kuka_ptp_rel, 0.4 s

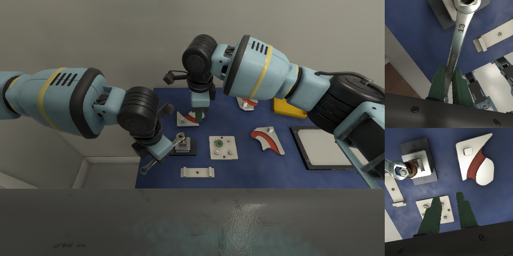R joints 89 13 -80 84 76 -96 -22, 481 -20 122, 0 0 -100, 100 3 0, 25. L joints 99 32 -101 123 80 -80 50, 339 102 93, 0 0 -100, -67 -74 0, 12. Torso joints 497. Base. Head 0 54. Camera 114 0 552, 59 0 -81, 0 -100 0

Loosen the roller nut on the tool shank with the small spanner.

R: PTP_REL {A1 -0.12, A2 -0.28, A3 -0.03, A4 0.33, A5 -0.06, A6 -0.09, A7 0.59}
L: PTP_REL {A1 0.03, A2 1.72, A3 -0.35, A4 3.27, A5 -0.69, A6 -0.20, A7 1.58}
L: GRIP(0.0)
